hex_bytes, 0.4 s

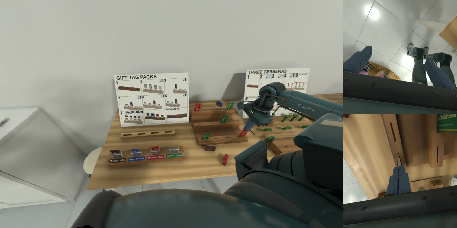R 379 434 377, 0 100 0, -10 0 100, 0. L -485 317 23, 0 100 0, 88 0 47, 110. Base. Head -28 42. Camera 530, 0 67 74, 100 0 0

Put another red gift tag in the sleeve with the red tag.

86A7B5563800800800FFF800800800800800800000800800800800800
